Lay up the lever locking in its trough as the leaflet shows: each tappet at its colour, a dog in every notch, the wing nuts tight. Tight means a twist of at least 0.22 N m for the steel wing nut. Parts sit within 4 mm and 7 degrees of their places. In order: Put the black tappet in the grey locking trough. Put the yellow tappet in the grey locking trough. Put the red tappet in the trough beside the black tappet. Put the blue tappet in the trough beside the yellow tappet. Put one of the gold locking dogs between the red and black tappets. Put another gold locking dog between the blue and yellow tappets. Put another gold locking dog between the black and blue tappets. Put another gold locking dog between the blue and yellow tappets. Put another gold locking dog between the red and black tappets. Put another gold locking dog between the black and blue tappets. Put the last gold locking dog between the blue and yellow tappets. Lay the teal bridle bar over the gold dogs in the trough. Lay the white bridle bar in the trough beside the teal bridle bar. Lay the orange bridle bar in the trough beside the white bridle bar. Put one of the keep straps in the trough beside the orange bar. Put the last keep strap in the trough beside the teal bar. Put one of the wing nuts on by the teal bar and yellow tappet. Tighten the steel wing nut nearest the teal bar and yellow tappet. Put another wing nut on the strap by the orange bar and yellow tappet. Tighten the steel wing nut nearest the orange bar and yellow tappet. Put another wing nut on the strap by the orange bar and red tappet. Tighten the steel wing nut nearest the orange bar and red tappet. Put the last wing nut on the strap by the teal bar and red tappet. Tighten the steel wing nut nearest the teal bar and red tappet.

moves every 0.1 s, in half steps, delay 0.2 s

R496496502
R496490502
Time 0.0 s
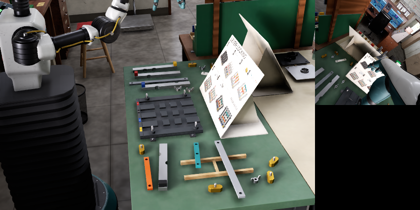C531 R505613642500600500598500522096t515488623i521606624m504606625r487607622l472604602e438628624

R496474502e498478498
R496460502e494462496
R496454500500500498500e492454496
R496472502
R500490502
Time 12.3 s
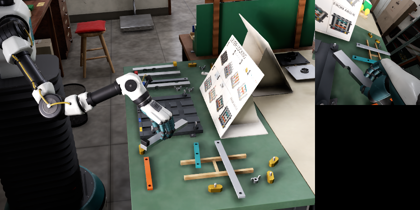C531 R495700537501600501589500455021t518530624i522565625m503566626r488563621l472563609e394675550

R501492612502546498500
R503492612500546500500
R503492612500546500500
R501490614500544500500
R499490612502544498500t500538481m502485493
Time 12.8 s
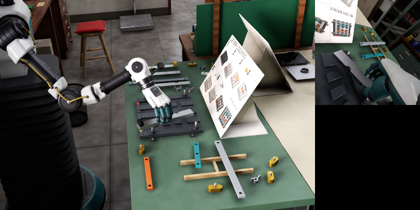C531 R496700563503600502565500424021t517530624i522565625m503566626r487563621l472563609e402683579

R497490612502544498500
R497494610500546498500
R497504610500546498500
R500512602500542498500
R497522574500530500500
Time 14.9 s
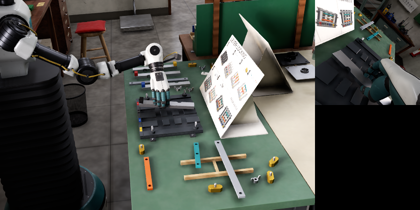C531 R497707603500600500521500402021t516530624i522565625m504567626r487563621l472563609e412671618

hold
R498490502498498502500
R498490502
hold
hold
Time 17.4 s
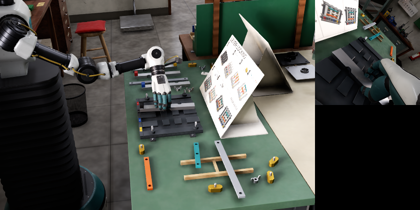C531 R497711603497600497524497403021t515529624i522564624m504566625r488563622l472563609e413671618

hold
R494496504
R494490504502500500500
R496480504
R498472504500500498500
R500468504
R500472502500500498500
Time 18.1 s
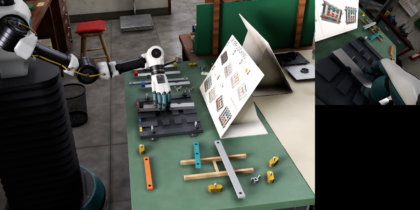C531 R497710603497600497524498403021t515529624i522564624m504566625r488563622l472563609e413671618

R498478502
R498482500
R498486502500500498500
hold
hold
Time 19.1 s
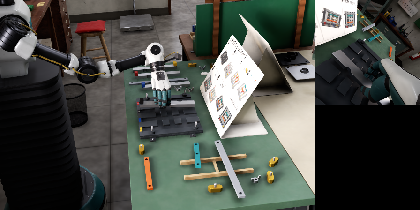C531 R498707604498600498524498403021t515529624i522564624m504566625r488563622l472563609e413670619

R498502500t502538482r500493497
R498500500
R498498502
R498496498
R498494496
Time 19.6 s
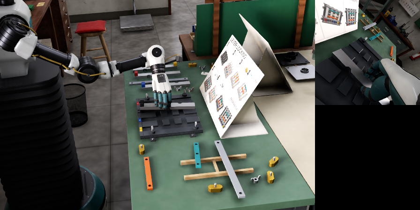C531 R498710603497600498524498403021t516529624i522564624m504566625r487563621l472563609e413670618

R498492494
R496492496
R496494500500500502500
R496496504
R496496506
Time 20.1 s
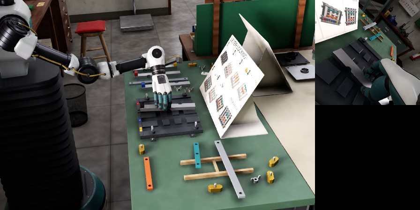C531 R498711602497600498524498403021t516529624i522564624m504566625r487563621l472563609e413670618

R496498506500500502500
R494500504500500504500
R494502504
Rt501538481i498481493r501495498
hold
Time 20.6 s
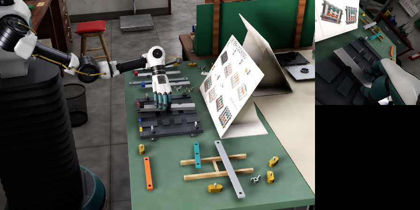C531 R498711603496600497524498403021t516529624i522564624m504566625r487562621l472563609e414670618

R494502502
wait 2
R492498502
R494492504
R494484504500500500500
R496474504500500498500
R498470504t501538481m502483491r500497499
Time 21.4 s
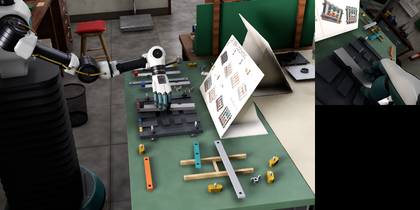C531 R497711603495600497524498403021t516529624i520564624m504566625r488562621l472563609e414670618

R500468504
R500476504500500498500
R500480502i500481493m500483492
hold
hold
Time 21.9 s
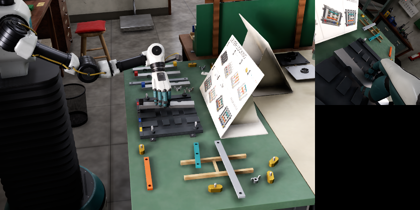C531 R498707604496600498524498403021t515529624i520564625m506567625r488562621l472563609e413670618

hold
hold
R498490500500496504500
R500490498502494508500
R500494498502494508500
R498500500
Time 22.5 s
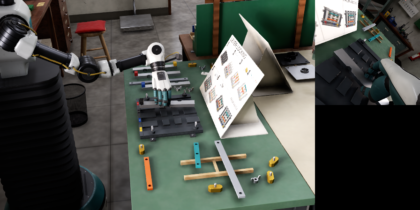C531 R498707603495600498526499403021t515529624i521564625m505567625r488562621l472563609e414669618

R496504502
R496504502
R498500502
R498498500
R498496498
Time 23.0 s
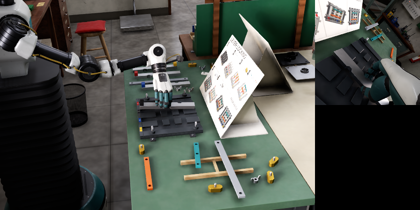C531 R498709603492600498527500404021t515529624i521564625m505567625r488562621l472563609e415668618

R498494496
R498494496
R498492494
R498492498
R496494502498500502500
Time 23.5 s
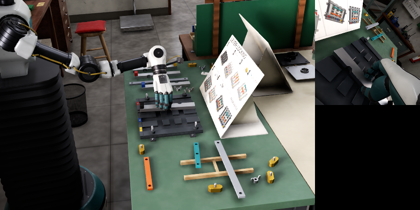C531 R498710602492600498527500404021t515529624i521564625m505567625r488562621l472563609e415669617

R496498506
R496500506500500504500
R494500506
R494502504
R494504504
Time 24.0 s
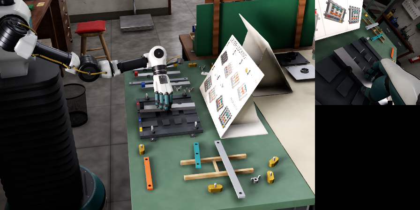C531 R498711602492600497527500404021t515529624i521564625m505567625r488562621l472563609e415668617

hold
Rt503538481r501498500
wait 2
R494496504
R494490504
R496482504502500500500
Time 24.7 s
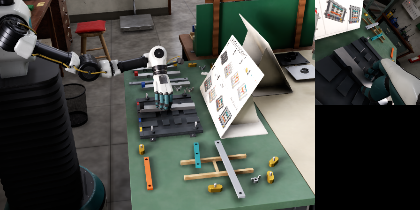C531 R498711602491600497527500404021t515529624i521564625m505567625r488562621l472563609e415668618

R498472504500500498500
R498468504
R498472504500500498500
R498478502
R500484500500500498500
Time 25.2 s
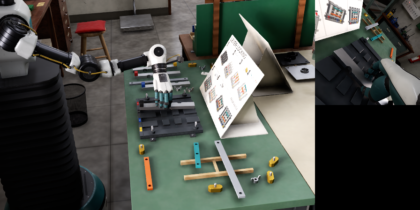C531 R498709603491600497527500404021t515529624i521564625m505567625r488562621l472563609e415668618

R498486500
hold
Rt504538481m500482491
hold
R498490502
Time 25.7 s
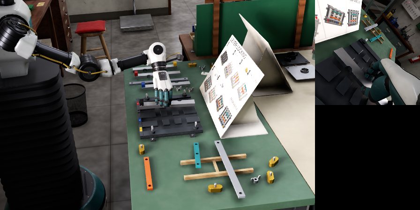C531 R498707603492600498527500404021t515529624i521564625m505567625r488562621l472563609e415668618

R498492502498500502500
R500498502496502504500
R498502504494502504500
R498502504496502502500
R498500502
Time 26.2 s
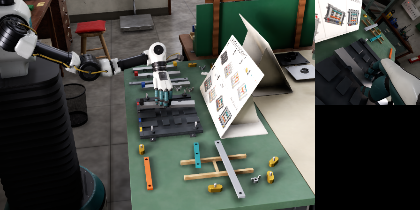C531 R498707603491600497527499404021t516529624i521564625m505567625r488562621l472563609e415667618

R498498500
R498496498
R496494498
R496494494
R496492494
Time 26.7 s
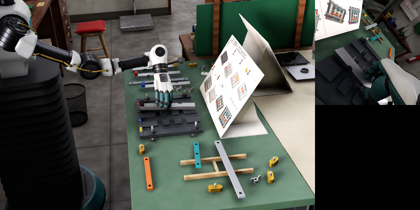C531 R498710603490599495526498404021t516530624i521564625m505567625r488562621l472563609e416666619

R498492496500500502500
R498494502
R498496506500500502500
R494498506500500502500
R494498506500500502500
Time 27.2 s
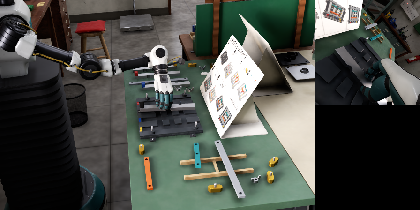C531 R498710602489599495526498404021t516530624i521564625m505567625r488562621l472563609e416666618

R494500504
R494500502500500502500
hold
hold
R494494502
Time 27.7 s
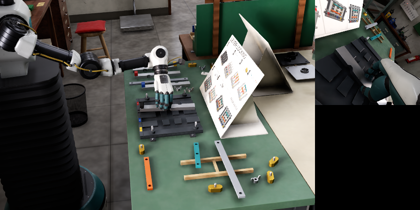C531 R498711603488599495526498404021t516529624i521564625m505566625r488561621l472563609e417665618

R496488504r500499500
R496480504
R498470506500500498500
R500468504
R500472504
R498478502500500498500
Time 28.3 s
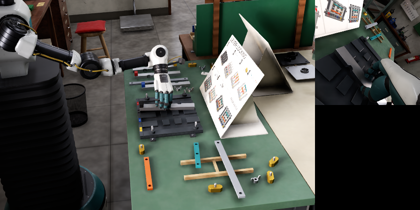C531 R498710603488599495526498404021t516529624i521564625m505567625r488561621l472563609e416666619

R498482502
R498486502
hold
hold
hold
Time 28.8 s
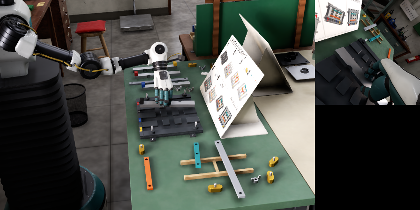C531 R498707603489599495526498404021t516529624i521564625m505567625r488561621l472563609e416665619

R496490502500498500500
R496490502502494502500
R496494504502492502500
R498498502
R498502502
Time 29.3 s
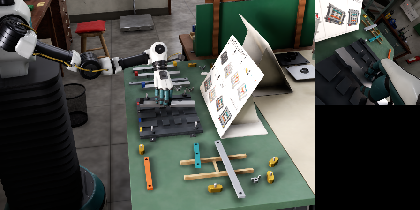C531 R498707604488599496529499404021t516529624i521564625m505567625r488561621l472563609e416666619

R498502502
R498502502
R496500502
R496498500
R496494498
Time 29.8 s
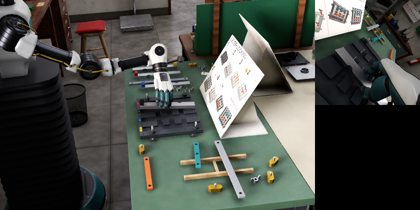C531 R498709604488599496530499405021t516529624i521564625m505567625r488562621l472563609e416667619

R498494496
R498492494
R498492494
R498494498500500502500
R496496504
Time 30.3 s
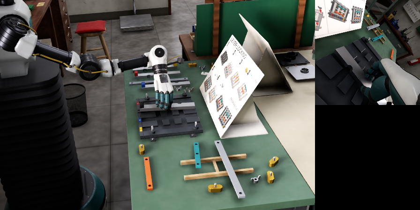C531 R498710603488599496530499405021t516529624i521564625m505567625r488562621l472563609e416667618

R496496506500500504500
R494498506
R494500504
R494502504500500502500
hold
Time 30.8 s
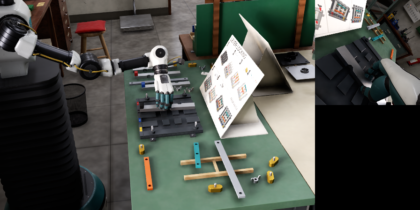C531 R498711603487599496530500405021t516530624i521564625m505567625r488562621l472563609e416666618

hold
hold
R494496502
R494490502
R496480502500500500500
